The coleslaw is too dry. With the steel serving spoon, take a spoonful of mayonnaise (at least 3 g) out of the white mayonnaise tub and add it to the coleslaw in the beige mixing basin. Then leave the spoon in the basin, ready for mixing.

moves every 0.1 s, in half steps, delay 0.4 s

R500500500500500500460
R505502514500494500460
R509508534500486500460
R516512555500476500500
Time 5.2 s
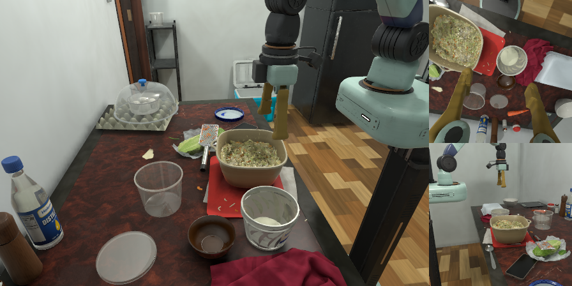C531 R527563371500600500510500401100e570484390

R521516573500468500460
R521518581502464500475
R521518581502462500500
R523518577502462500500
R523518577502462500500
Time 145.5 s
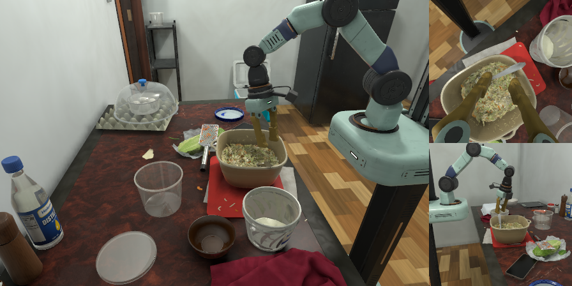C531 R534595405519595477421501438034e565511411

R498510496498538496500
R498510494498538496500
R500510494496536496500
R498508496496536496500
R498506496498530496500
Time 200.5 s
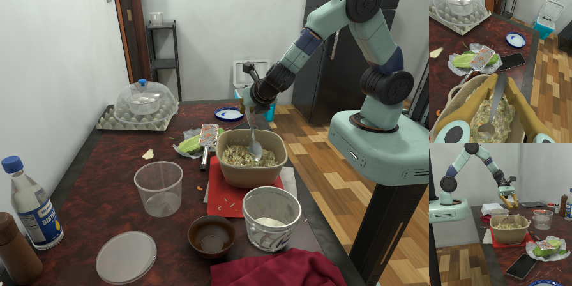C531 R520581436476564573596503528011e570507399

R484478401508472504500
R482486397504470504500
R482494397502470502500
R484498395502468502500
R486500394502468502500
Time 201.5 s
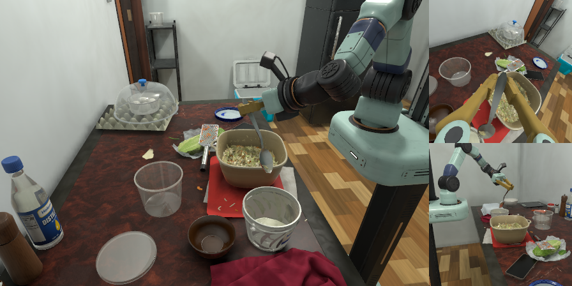C531 R514563391440549563573502568011e580506384

R467596479492468490500
R471598487492472488500
R480582491494478488500
R486560493496484490500
R492534496498490494500
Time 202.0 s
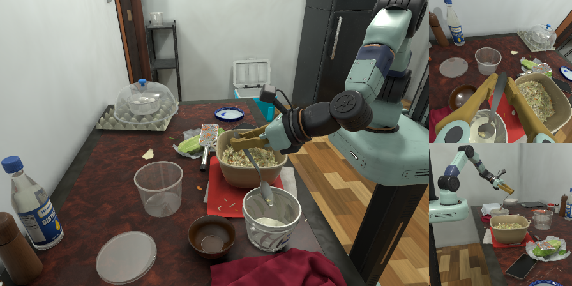C531 R508576371425552542550501587011e577512376

R498512500498496498500
hold
hold
hold
hold
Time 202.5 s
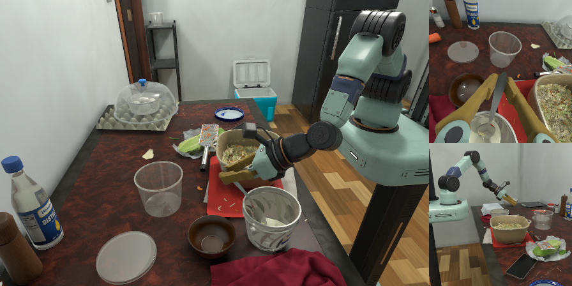C531 R502594368424559527534502594011e569519374

hold
hold
hold
hold
hold
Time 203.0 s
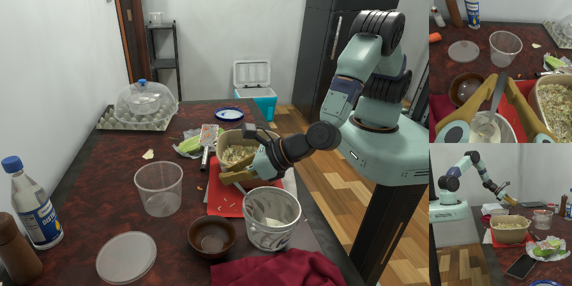C531 R502594368424559526534502594011e569519374

hold
hold
hold
R507512484502486498500
R513526469504476496500
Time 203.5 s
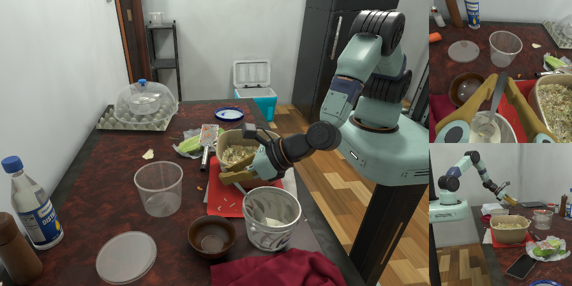C531 R502594369424559526534502594011e569519374

R515530475502482492500
R512526490498494488500
R498520500495498484500
R484514507495500480500
R474514509493500474500
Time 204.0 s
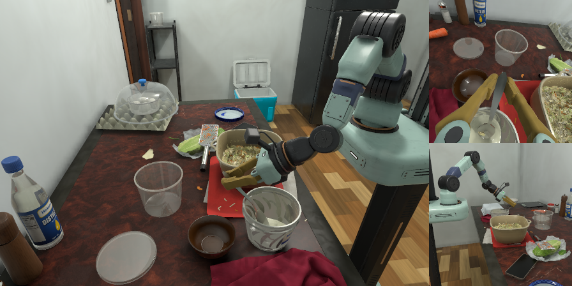C531 R504597365422560521526501597011e570519373

R470516507493500470500
R470518507493500470500
R476516505493500474500
R492514500493498480500
R506512498495498484500
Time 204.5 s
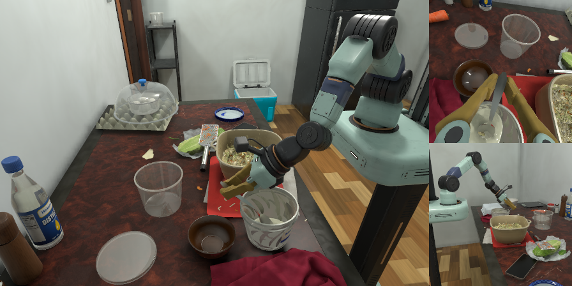C531 R502602365433572516524500597011e566520376

R514510497497500486500
R516510497497500486500
hold
hold
hold
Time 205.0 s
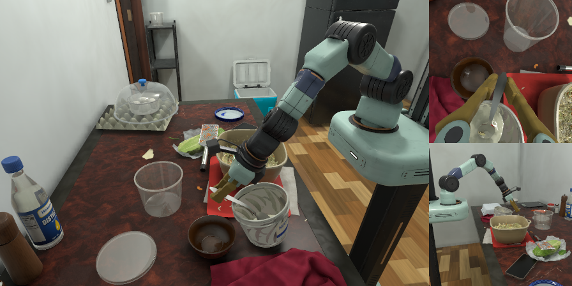C531 R498607366450586511523501597011e561524380

hold
hold
hold
R494502502498500490500
R486504503495500482500
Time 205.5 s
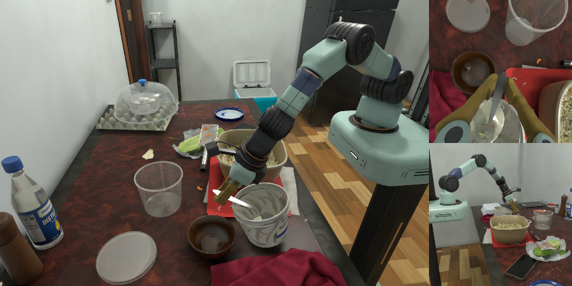C531 R500608365455589510523501597011e561524380

R484504505495500478500
R486502503495500478500
R494498500495500484500
R502496500498500490500
R508494500498500494500
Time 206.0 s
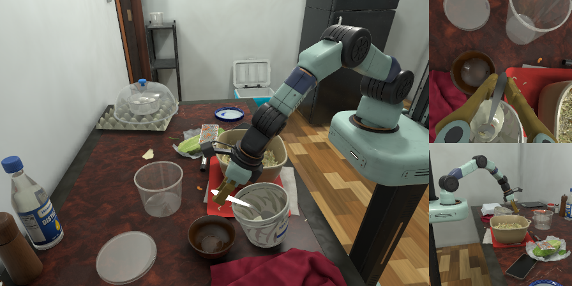C531 R499608366461592509524501597011e559526381

R512494498
R514494497
R514496497
R510498498500500496500
R506500498498500490500
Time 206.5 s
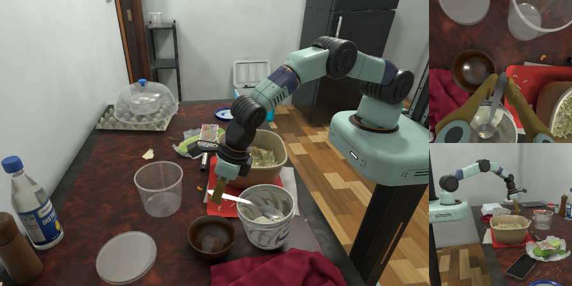C531 R498608366474596505524501597011e555531383

R502502500495500482500
R502504502495500476500
R502502500495500482500
hold
hold
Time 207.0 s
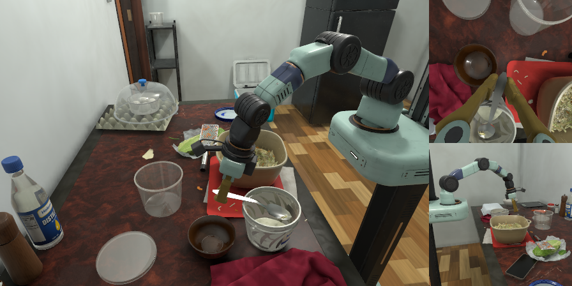C531 R501607365477597505524501597011e556529383

hold
hold
hold
hold
hold
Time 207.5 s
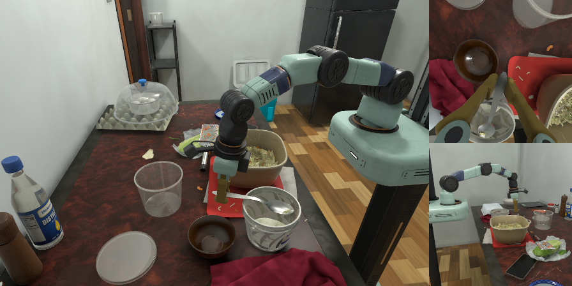C531 R501607365488599502524501597011e553535384

hold
hold
hold
hold
hold
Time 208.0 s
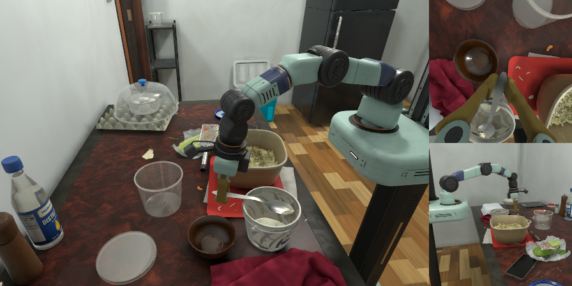C531 R501607365488599502524501597011e553535384

hold
hold
hold
hold
R498496502502500508500
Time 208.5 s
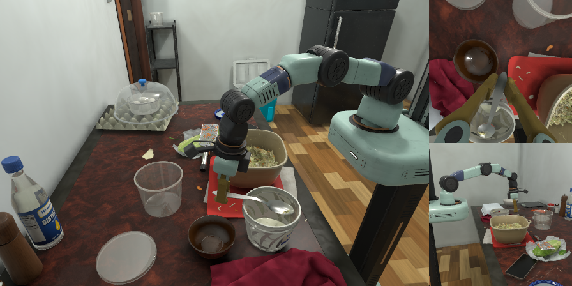C531 R501607365488599502524501597011e553535384

R494492502505500518500
R494486502505500526500
R492482502505500532500
R494480502505500534500
R494482502507500534500
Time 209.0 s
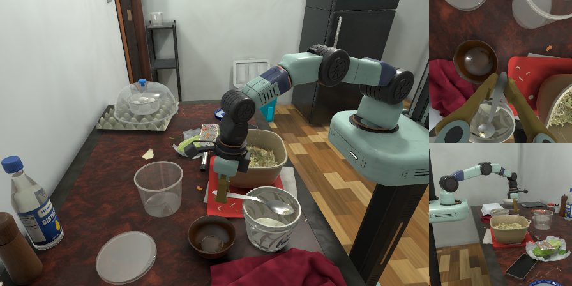C531 R501607365486599502524501597011e553534383

R496482502509500532500
R498480500509500532500
R502480500507500534500
R506480500507500534500
R510480498507500534500
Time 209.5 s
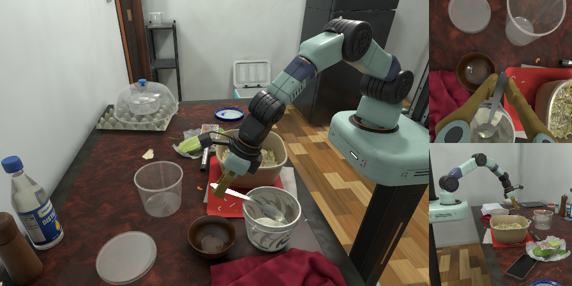C531 R499603366459591508523502597011e561522382

R512482496507500532500
R512486496505500526500
R510488498505500520500
R504494498502500512500
hold
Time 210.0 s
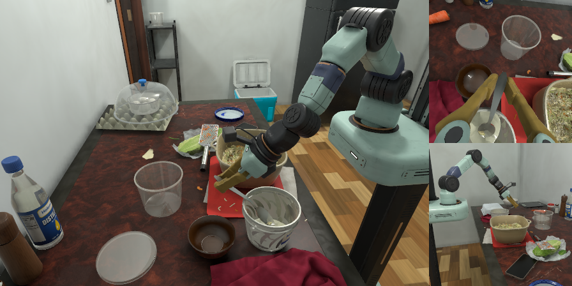C531 R500598366434574514522501597011e567517379

hold
R500500502
hold
hold
hold
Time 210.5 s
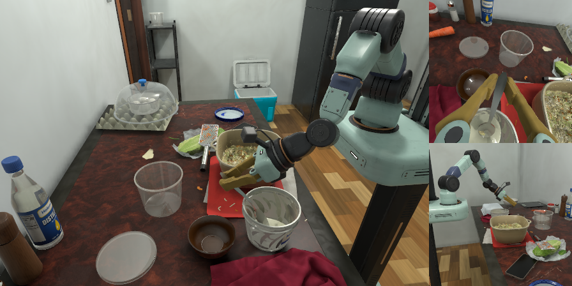C531 R502595364423562516522501598011e569518375

hold
hold
hold
hold
hold
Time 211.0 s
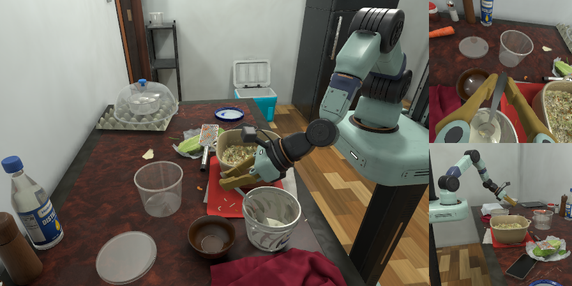C531 R502595365423562516522501598011e569518375

hold
R500502498500498500500
R500510488500488498500
R501518480500480498500
R505520486500484500500
